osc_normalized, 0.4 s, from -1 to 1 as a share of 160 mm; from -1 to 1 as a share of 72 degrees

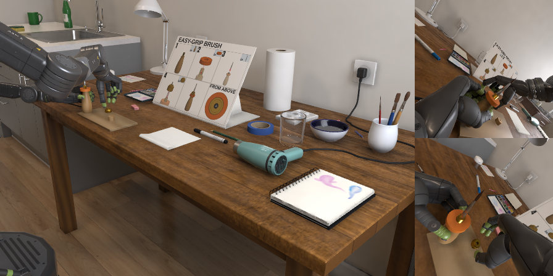R 525 -105 49, 0 1 -100, 83 56 0, 42, tips 15 20 124, 24 76 125, 6 77 125, -10 40 66, -21 39 59. L 470 -50 73, 17 -98 -9, -98 -17 -5, 21, tips 16 -26 124, 21 -60 126, 4 -63 125, -12 -65 121, -28 -61 109. Base. Camera -193 -1395 476, 64 67 -37, 72 -69 0

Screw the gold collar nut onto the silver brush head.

[-0.004, 0.002, -0.118, 0.000, 0.000, 0.000, 0.17, -0.001, -0.027, 0.001, 0.000, 0.003, 0.000, 0.000, -0.009, 0.000, 0.000, 0.000, 0.000, -0.001, -0.006, 0.004, 0.000, 0.000, 0.000, 0.000, 0.000, 0.000, 0.89, 0.000, 0.000, 0.000, 0.000, 0.000, 0.000, 0.000, 0.000, 0.000, 0.000, 0.000, 0.000, 0.000, 0.000, 0.000, 0.000, 0.000, 0.000]
